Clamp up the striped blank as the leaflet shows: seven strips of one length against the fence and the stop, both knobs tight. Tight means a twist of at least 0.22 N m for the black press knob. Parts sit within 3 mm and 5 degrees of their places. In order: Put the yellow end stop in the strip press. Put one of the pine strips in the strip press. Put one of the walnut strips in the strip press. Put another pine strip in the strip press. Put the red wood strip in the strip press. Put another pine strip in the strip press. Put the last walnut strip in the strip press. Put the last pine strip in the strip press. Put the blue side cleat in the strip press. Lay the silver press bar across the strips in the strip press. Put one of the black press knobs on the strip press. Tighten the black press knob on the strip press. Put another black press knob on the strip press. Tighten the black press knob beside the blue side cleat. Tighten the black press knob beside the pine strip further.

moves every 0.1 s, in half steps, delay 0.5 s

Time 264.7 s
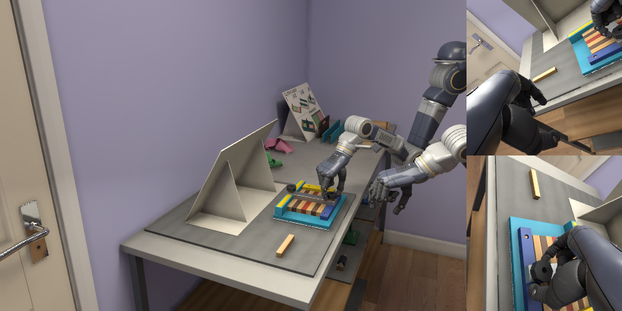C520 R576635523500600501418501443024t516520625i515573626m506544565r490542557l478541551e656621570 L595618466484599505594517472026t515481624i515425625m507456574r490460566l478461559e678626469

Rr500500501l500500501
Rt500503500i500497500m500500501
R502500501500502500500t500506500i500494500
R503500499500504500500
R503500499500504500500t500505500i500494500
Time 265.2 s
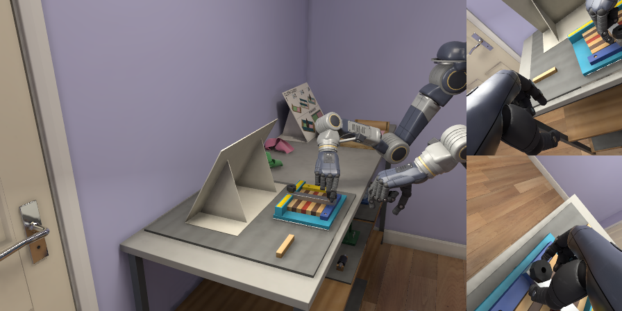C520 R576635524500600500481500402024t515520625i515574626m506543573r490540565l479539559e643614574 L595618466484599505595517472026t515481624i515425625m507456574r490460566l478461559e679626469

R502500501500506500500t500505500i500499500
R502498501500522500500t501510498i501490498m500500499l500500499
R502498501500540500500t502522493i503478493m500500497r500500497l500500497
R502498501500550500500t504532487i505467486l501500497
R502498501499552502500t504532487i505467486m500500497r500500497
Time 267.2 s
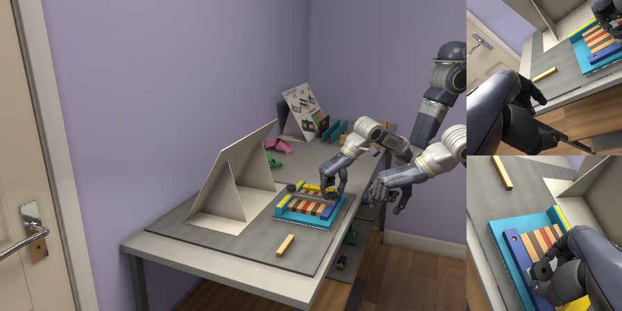C520 R576635523500600500400500492013t515527624i515567625m506543564r490541557l479541552e658621567 L595618466484599505595517472026t515481624i515425625m507456574r490460566l478461559e678626469

R502498501500552500500
R501498503500552500500
R501498503500552500500
R503498503500536500500
hold
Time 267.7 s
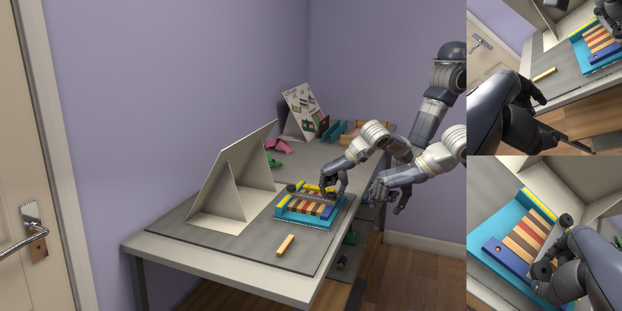C520 R576635523500600501409500541014t515527624i515567625m506545562r490543556l478542551e653619560 L595618466484599505595517472026t515481624i515425625m507456574r490460566l478461559e678626469

hold
R503498503500452500500t507529489i505472489
R501498503500402500500t503513497i502488497
R501500503500384500500t498500500i500501500
R500500500499382502500t494498500i500502500e542526564
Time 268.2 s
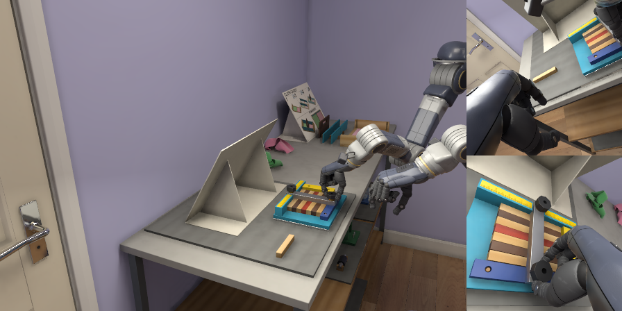C520 R576635523500600501436500577014t513527624i515567625m506545562r490543556l478542551e647614552 L595618466484599505595517472026t515481624i515425625m507456574r490460566l478461559e679626469

R502500501497386501500t494497500i500503500
R502500501498388499500t495497499i500503500
R502498501498388499500t499494500i500505500m500499504r500500503l500498503
R504498501497388501500t501496500i501503500m500498507r500499504l500499503
R504498501497388501500i501501500m500499508r500498507l500499503
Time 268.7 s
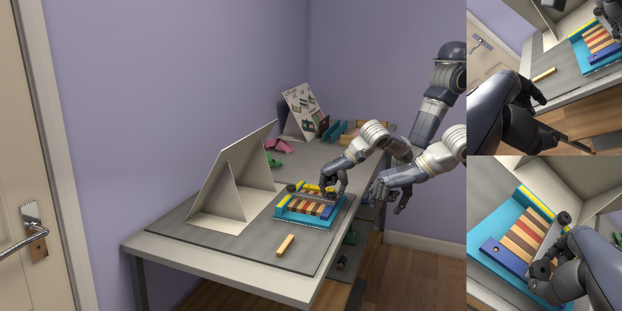C520 R576635524501600501404500529015t519526625i515568625m506545562r490543556l478542551e654619562 L595618466484599505594517472026t515481624i515425625m507456574r490460566l478461559e679626469

R502498501498388499500t501500500m500499507l501498504
R502498501498422499500i500499500m500500505r500500504
R502498501498470499500r500500502l501499503
Rr500500502
Rl500500502
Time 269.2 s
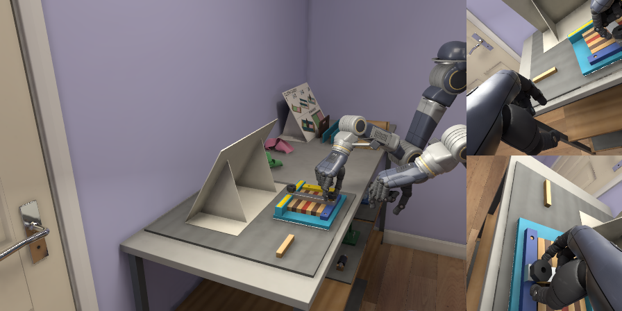C520 R576635524500600501430500429024t514520625i515574625m506544566r490542558l478541553e654620572 L595618466484599505594517472026t515481624i515425625m507456574r490460566l478461559e679626469

Rm500500501r500500502
Rl500500502
Rt501506500i500495500
R502498501500502500500
R502498501500504500500i500495500
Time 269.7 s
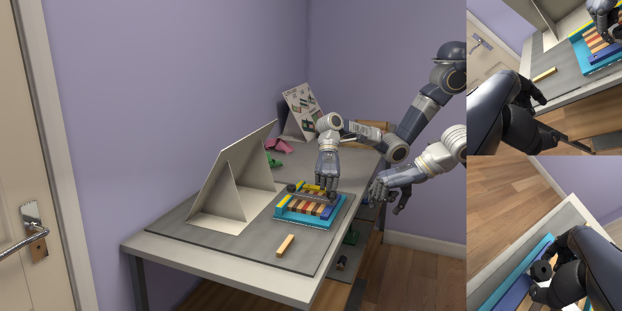C520 R576635524499600500478499402023t514520625i515573625m506543573r490541565l479539557e644614575 L595618466484599505594517472026t515481624i515425625m507456574r490460566l478461559e679626469

R502498501500504500500t500505500i500499500
R502498501500512500500t500500499i500498500
R502498501500532500500t500510497i501488497m500500499r500500499l500500499
R504498499500548500500t502522493i503476492m500500497r500500497l500500497
R504498499500554500500t504533487i505467486l501500497
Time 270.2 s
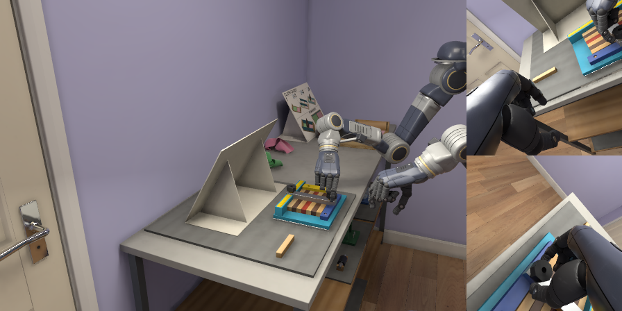C520 R576635524500600499478499403018t515524625i515571626m507543574r490541566l479539560e644614575 L595618466484599505595517472026t515481624i515425625m507456574r490460566l478461559e679626469

R502498501500556500500t506532488m500500497r500500497
R501498503499554502500m500500497r500500497l501501498
R504498501501554503500t510531488m500500497l500500498
R502498501502556501500t511531488m500500497r500500497l500500498
R502498501500556500500t512531488m500500497r500500497l500500498
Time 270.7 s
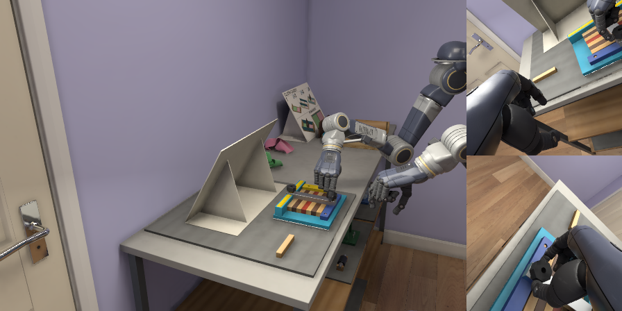C520 R576635523500600500456500410014t513527624i515568625m507543573r490541565l479539559e649617574 L595618466484599505595517472026t515481624i515425625m507456574r490460566l478461559e679626469

R502498501500554500500
R501498503500554500500t514532487m500500497r500501497l500501498
R501498503500556500500
R501498503500556500500
R501498503500556500500t516532487m500501498r499501498l500501499
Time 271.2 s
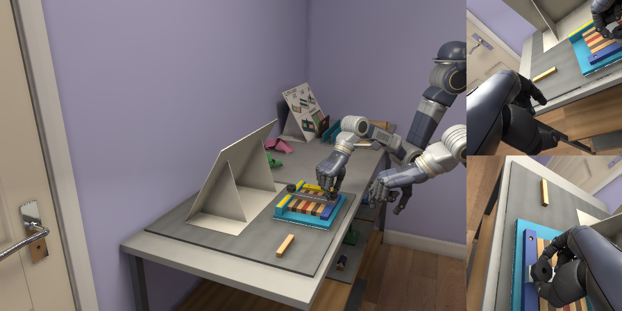C520 R576635523499600500417500445012t509528623i519567625m507543568r490541561l479539555e657621571 L595618466484599505595517472026t515481624i515425625m507456574r490460566l478461559e679626469

R501498503500550500500
R501498503502536501500
R501498503502526501500t518532486m500501499r500501499l500501499
R501498503500520500500
R501498503500520500500
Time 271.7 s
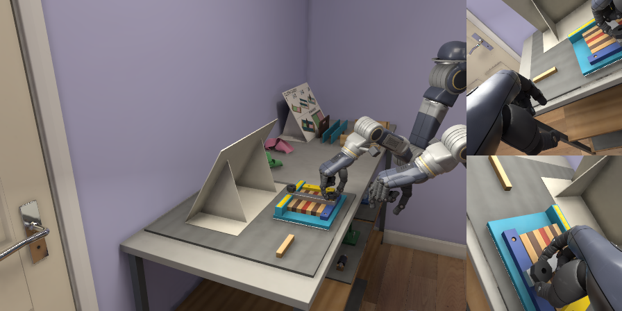C520 R576635523500600500400500493012t509528623i519567625m507543564r491541557l479540552e657621567 L595618466484599505595517472026t515481624i515425625m507456574r490460566l478461559e679626469

R501498503500520500500t519533486
R502498501500520500500
R502498501500520500500
R502498501500520500500t520533486
R502498501500520500500
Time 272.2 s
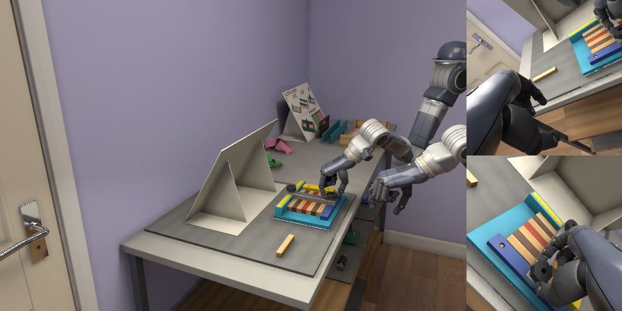C520 R576635523499600501403499524013t509528623i519566625m507545562r490543556l478542551e655620563 L595618466484599505595517472026t515481624i515425625m507456574r490460566l478461559e679626469

R502498501500492500500
R502498501500486500500
hold
hold
hold
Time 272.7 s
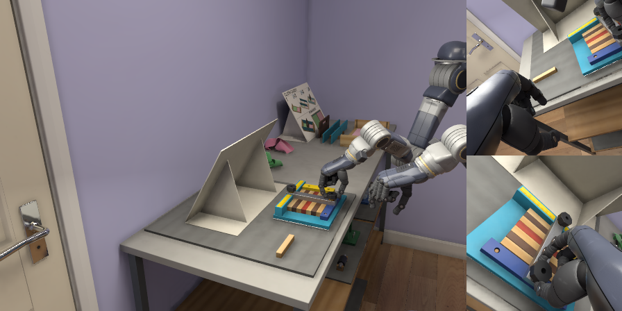C520 R576635523499600501409499540013t510528623i520566625m507545562r490543556l478542551e653618561 L595618466484599505595517472026t515481624i515425625m507456574r490460566l478461559e679626469

Rt511518495i499482494
R502498501t501500500i500499500
R504498501t500498500i500501500
Rt502498500i501503500
Rt501497500i500503500
Rt502491500i499507500m500499503r500499502l500499501
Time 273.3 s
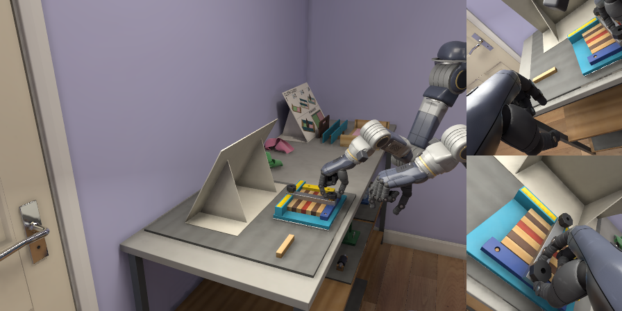C520 R576635524500600501407499537013t511528624i520567625m507545562r490543556l478542551e653619561 L595618466484599505594517472026t515481624i515425625m507456574r490460566l478461559e679626469

Rt503492500i497509500m500499506r500497503l501497503
Rt503495500i496506500r500498506l500498504
Ri497500500m500500506r500499504l501498506
Rt501501501m500500506r500500503
Rt501501501i499498500m500500505r500500502l501500504
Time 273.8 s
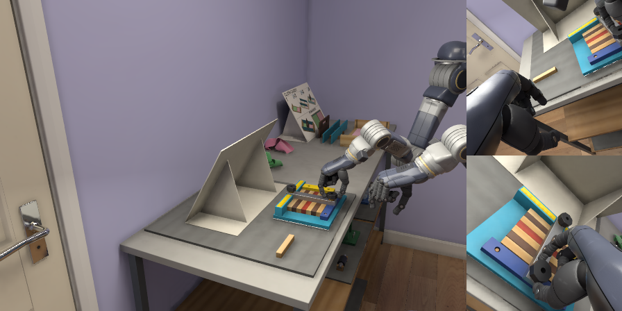C520 R576635523500600501407499538019t511524624i520571625m507545562r490543556l478542551e653619561 L595618466484599505595517472026t515481624i515425625m507456574r490460566l478461559e679626469

Rr500500502l500500502
R502486501r500500502l500500502
R502466501m500500501r500500502
R495460503500492500500r500500502
R487470508500478500500r500500502
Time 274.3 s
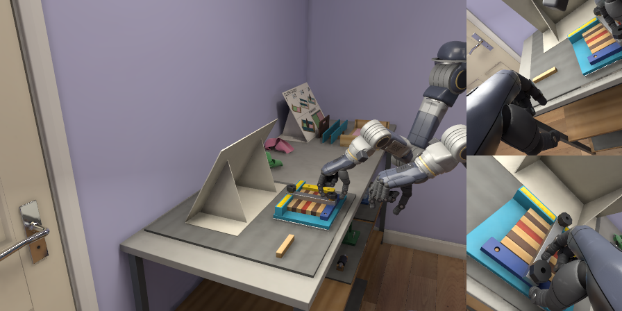C520 R576635523500600501407499538027t514518624i516576625m507544572r490540562l479539557e653619561 L595618466484599505595517472026t515481624i515425625m507456574r490460566l478461559e679626469

R475478517500462500500
R465484522500446500500
R460486525500436500500
R458490526497434501500
R458492526497434501500
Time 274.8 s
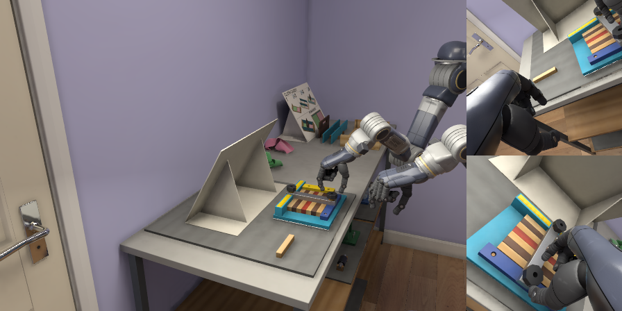C520 R575629524499600501406499533026t515518625i515575625m507544574r490540565l479539560e651617560 L595618466484599505594517472026t515481624i515425625m507456574r490460566l478461559e679626469

R458492524500434500500
R458496524500434500500
R456502524497434501500
R456506524498434499500
R458510526500434500500
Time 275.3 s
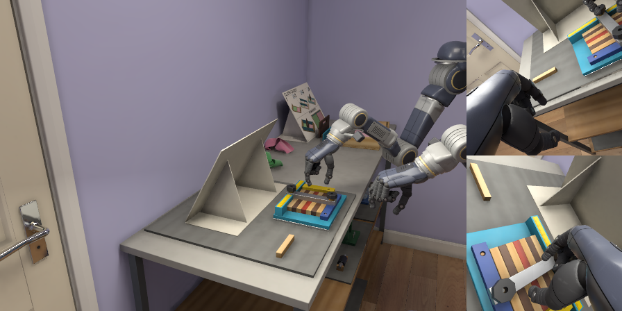C520 R564625530500600500402500479026t515518625i515575625m507544574r490540566l479539560e648616567 L595618466484599505594517472026t515481624i515425625m507456574r490460566l478461559e679626469

R463514524499442502500
R471516518500454500500
R484514511500472500500
R494506504499488502500
hold
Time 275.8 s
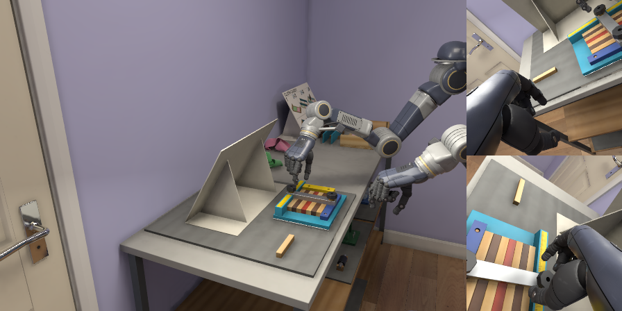C520 R552625536500600500434500425026t515518625i515575625m507544574r490540566l479539560e636608574 L595618466484599505594517472026t515481624i515425625m507456574r490460566l478461559e679626469

hold
hold
R502518501t501504500i500497500
R502536501500498500500t501510499i501491499m500500498r500500498l500500499
R502526501t500504499i500496499m499500500r499500500l501500500
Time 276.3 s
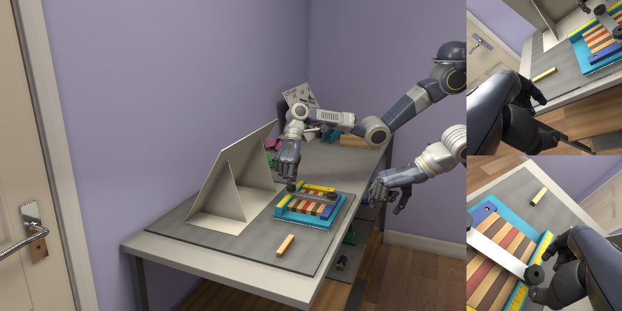C520 R546629540500600500460500409026t515518625i515575625m507544574r490540566l479539560e626598576 L595618466484599505595517472026t515481624i515425625m507456574r490460566l478461559e679626469

R502506501t500498500i500501500r500500501l501500500
Ri499504501m500500501r500500501l500500501
hold
hold
hold
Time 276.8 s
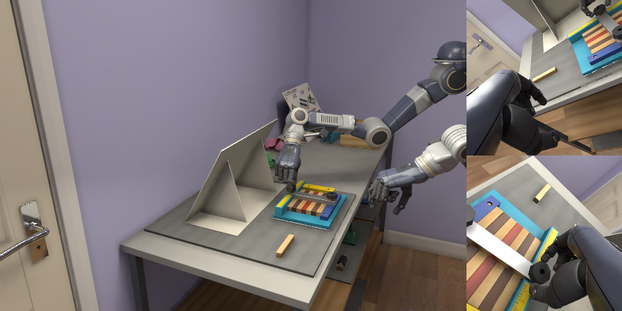C520 R546634540500600500460500408018t515524624i516570625m507544573r490540565l479539559e627599576 L595618466484599505595517472026t515481624i515425625m507456574r490460566l478461559e679626469

R502498501
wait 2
R502498501500502500500t500507500i500493500
R502498501500504500500
R504498501500504500500i500493500
R502498501500512500500t500501499i500497499
R502500501500550500500t501510498i501488497m500500499r500500499l500500499
R502500501502588501500t502520494i503479493m500500497r500500497l501500497
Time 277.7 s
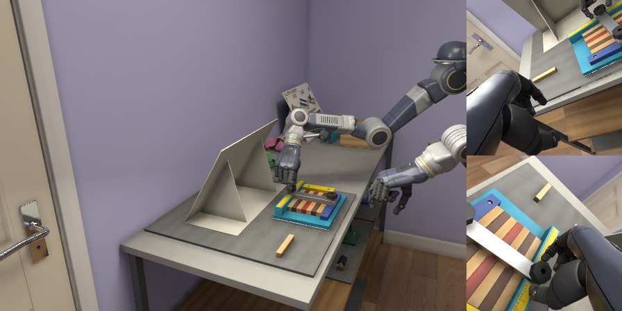C520 R546634540500600500460500408023t515520625i515574626m506544574r490540566l479539560e627599576 L595618466484599505595517472026t515481624i515425625m507456574r490460566l478461559e679626469

R504498501502606501500t503527491i504473490
R504498501500610500500m500500497r500500497l501501497
R502498501500610500500m500500497r500500497l501500497
R502498501500610500500t504524492m500500497
R502498501500610500500m500500497r500500497l500500498
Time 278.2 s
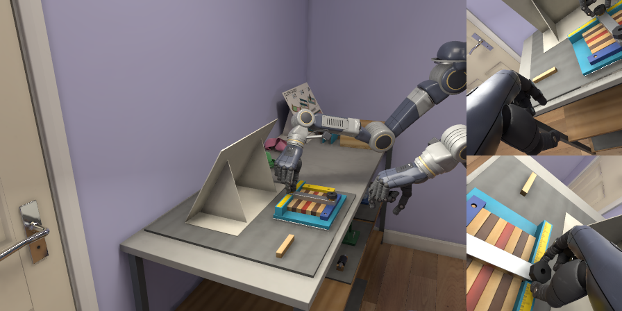C520 R546634540500600500436500423016t514525624i515568626m506544574r490540566l479539559e631603576 L595618466484599505595517472026t515481624i515425625m507456574r490460566l478461559e679626469

R500498500502610501500
R500498500502610501500m500500497r500501497l500500498
R502496501500606500500
R502496501501590498500i504475491m500500497r500501498l500501498
R502498501501574498500
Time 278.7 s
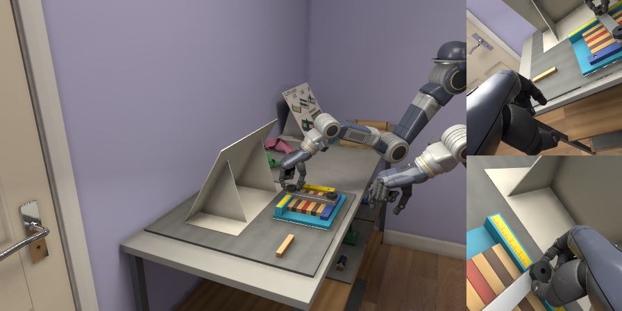C520 R546634540500600499401500516014t515527624i515568625m507544569r490540561l480539555e639611567 L595618466484599505595517472026t515481624i515425625m507456574r490460566l478461559e679626469

R502496501500566500500
R502496501500548500500t504526491m500501498r500501499l500501499
R502496501501522498500
hold
R504496501t505525492r499501499
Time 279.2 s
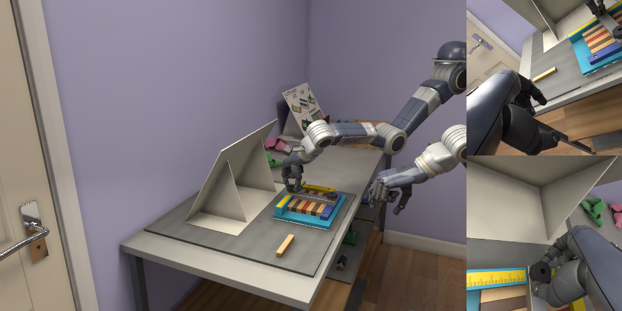C520 R545634540500600500455500589014t514526624i515567625m507544565r490541558l479540552e629598551 L595618466484599505595517472026t515481624i515425625m507456574r490460566l478461559e679626469

hold
Rt505524492i504476492l500501500
R502498501500482500500t502512497i502488497
R502498501500456500500t499500500i500501500r501500500l500499500
R502498501499442502500t499498500i500501500l500499500
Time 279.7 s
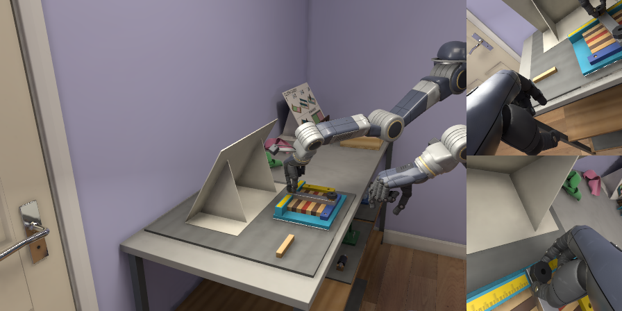C520 R545634540500600500482500598015t513526624i515567625m507545562r490542557l478541551e623584545 L595618466484599505595517472026t515481624i515425625m507456574r490460566l478461559e679626469

R502498501500432500500t499497500i500502500
R503500503500414500500t499496500i500503500
R503502503498396499500t500495500i500504500m500499503r500498502l501500501e547566568
R506500502500386500500t501497500m500498507r499499504l501499503e540552570
R504500501500386500500m500499509
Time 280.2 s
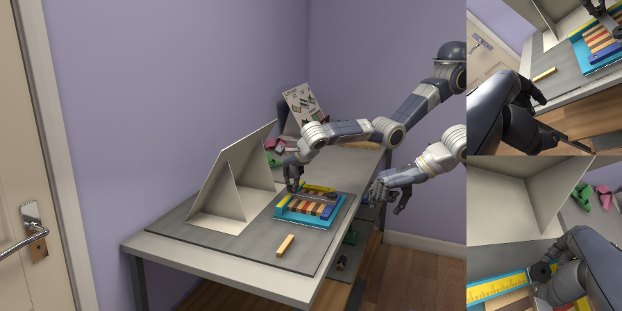C520 R545634540500600500461500592017t514525624i514569625m507545562r490542556l478541551e626591548 L595618466484599505595517472026t515481624i515425625m507456574r490460566l478461559e679626469

R503500503498390499500t501500500m500499507r500499507l500499506
R501498503498392499500m499500505r500499505
R502500501497392501500r500499505
R502500501497392501500l500500502
R501498503498394499500m500501501
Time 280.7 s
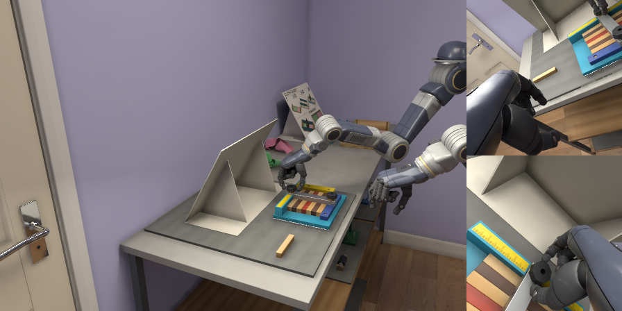C520 R546634540501600501403500524023t514520624i514573625m507543567r490541559l479540553e637609563 L595618466484599505594517472026t515481624i515425625m507456574r490460566l478461559e679626469

R501498503499394497500i500499500
R502498501498418499500
R503496499496462499500
hold
hold
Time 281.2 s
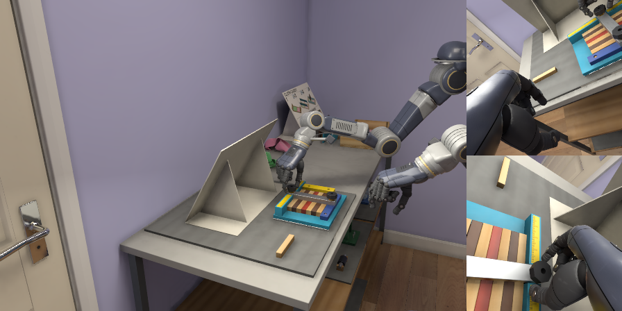C520 R546634540500600501430501429023t514520624i515574626m506543573r490540566l478540559e635608574 L595618466484599505594517472026t515481624i515425625m507456574r490460566l478461559e679626469

R504500501500500500500
hold
hold
hold
R504498501500502500500t500504500i500495500
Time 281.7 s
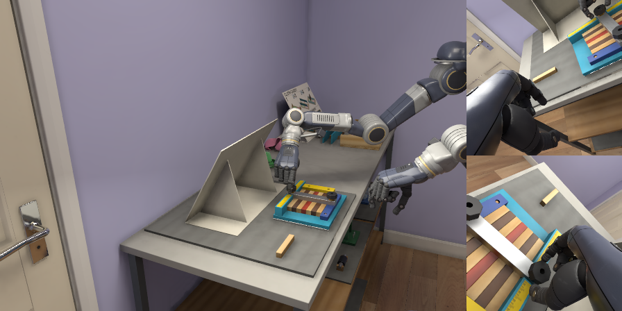C520 R546634540500600500470500405024t514520624i515574626m506544574r490540566l478540559e625596576 L595618466484599505594517472026t515481624i515425625m507456574r490460566l478461559e679626469

R504498501500504500500t500505500i500494500
R502498501500506500500i500494500
R502498501500512500500t500504500i500494500
R502498501500546500500t500504500i500499499
R501498503502584501500t501503499i501494498
R504498501502602501500t502513497i502484496m500500498r500501498l501500499
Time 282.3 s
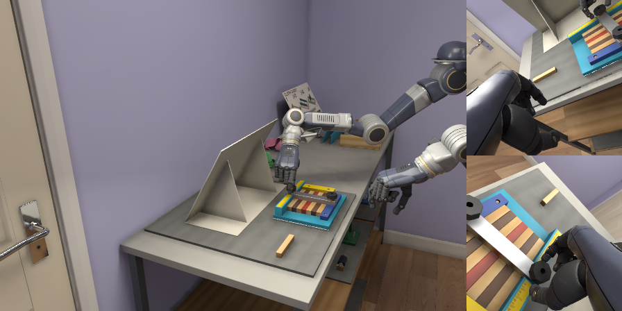C520 R546634540500600500469500405022t515521624i515573626m506544574r490540566l478540559e625596576 L595618466484599505595517472026t515481624i515425625m507456574r490460566l478461559e679626469

R504498499499606502500t504521493i504475492m500500497r500500497l501500497
R502498501499604502500t504524492i504472490m500500497
R502498501500604500500m500500497r500500497
R503498499500608500500m500500497r500500497l500500498
R503498499500612500500m500500497l501501498
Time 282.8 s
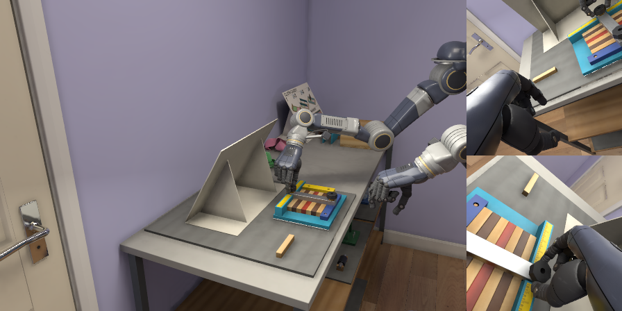C520 R546634540501600501438501422016t514525624i515570625m506544574r490540566l478540559e632604576 L595618466484599505595517472026t515481624i515425625m507456574r490460566l478461559e679626469

R503498499501614498500t505524493i503474491m500500497r500500497l501501498
R500498500503616499500m500500497l500501498
R502498501503606499500
R504498501502584501500t505525492m500500497r500501498l500500498
R502498501500566500500
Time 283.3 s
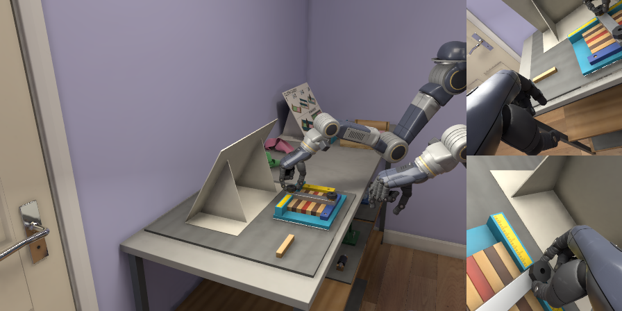C520 R546634540500600499401500511014t513527624i516568625m506544570r490540562l479540556e639611567 L595618466484599505595517472026t515481624i515425625m507456574r490460566l478461559e679626469

R502498501501560498500
R504498501501546498500t506525491m500501498r500501498l500501499
R504498501500522500500
hold
Rt507525492r499502499
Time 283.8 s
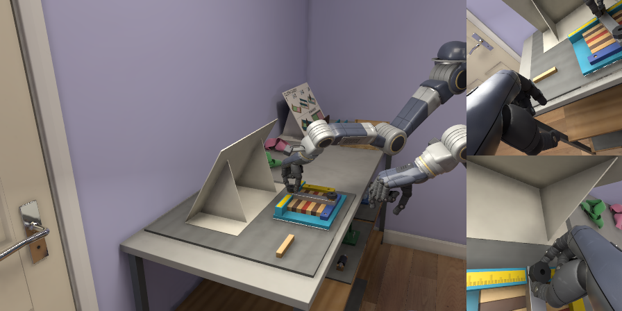C520 R545634540499600500454500589015t513526624i515566625m506544565r490540559l479541553e628596551 L595618466484599505594517472026t515481624i515425625m507456574r490460566l478461559e679626469

hold
R502498501500486500500t503513497i502487497r500501500
R502498501500462500500t499500500i500500501r501499500
R502498501500446500500t499498500i500501500
R504498501500442500500t498497500i500502500r500499500
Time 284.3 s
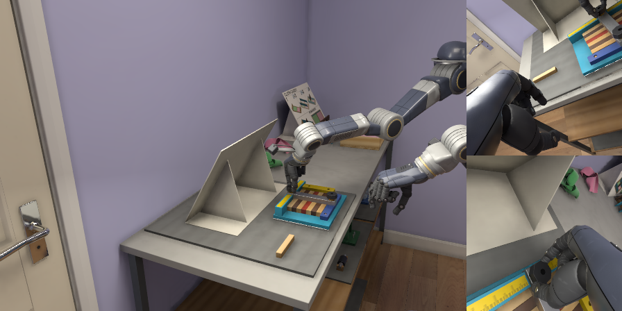C520 R545634540500600500485500599015t513526624i515567625m506545562r490542556l478542551e622583545 L595618466484599505595517472026t515481624i515425625m507456574r490460566l478461559e679626469

R504500501500426500500t499497499i500503499
R502502501498404499500t500496500i500504500m500499503r500499502l500499501
R504500501498390499500i501504499m500499506r500499506l501497503
R504498501500386500500t502499501i501502500m500500507r500499505l500498505
R504498501499386502500m500500506l500499503
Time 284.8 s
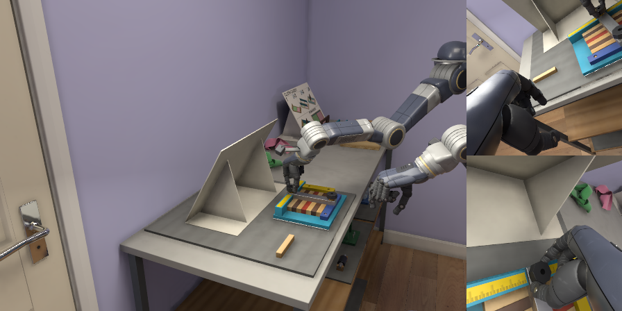C520 R545634540500600500461500592017t514524624i514569626m506545562r491542556l478542551e627593549 L595618466484599505595517472026t515481624i515425625m507456574r490460566l478461559e679626469

R502500501497388501500m500500506r499500502l500500502
R501500503498392499500l500500502
R499498502500394500500m500500503r500500502
R499498502498394499500r500500502
R501500503498392499500r500500502l501500502
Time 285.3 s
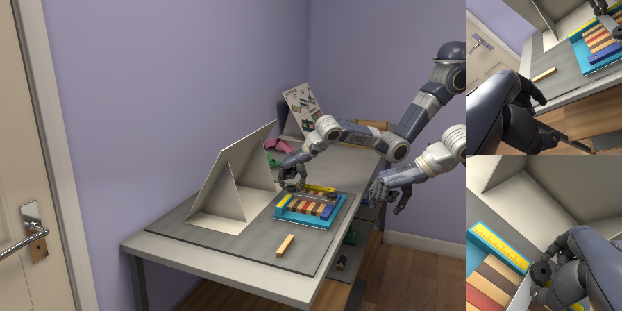C520 R546634540501600500403501526024t514520624i515573625m506544568r491541561l479539554e638610563 L595618466484599505594517472026t515481624i515425625m507456574r490460566l478461559e679626469

R501498503498404499500r500500502
R504496501496446499500r500500502
R504496499l500500501
R504498499500498500500
R504496501500500500500
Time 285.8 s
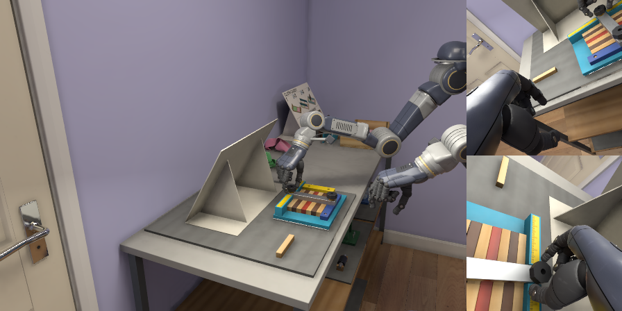C520 R546634540500600501429501430023t515521624i515574625m506544574r490541563l478539557e634606574 L595618466484599505594517472026t515481624i515425625m507456574r490460566l478461559e679626469

R502498501t500505500i500495500
R502500501500502500500
R502500501500504500500t500505500i500495500
R502500501500506500500t500505500i500495500
R502500501500518500500t500501500i500498500
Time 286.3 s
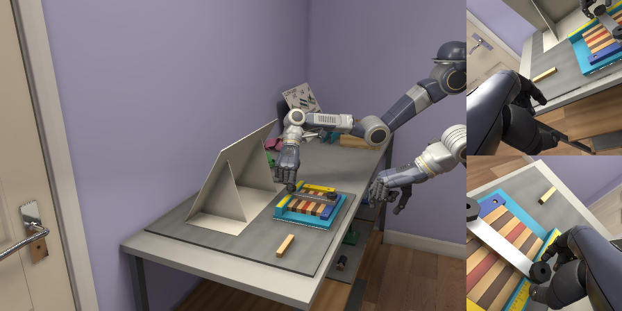C520 R546634540500600500467500406023t515521624i515574625m506544574r490541566l479539559e626597576 L595618466484599505594517472026t515481624i515425625m507456574r490460566l478461559e679626469

R502500501500558500500t501511497i501489497m500500499r500500498l500500499
R502500501500594500500t502520493i502480493m500500497r500500497l501500497
R504498501500604500500t504525491i503475491
R504498501500606500500m500500497r500500497l501501497
R502498501500606500500t505524492i504475491m500500497r500500497l500500498
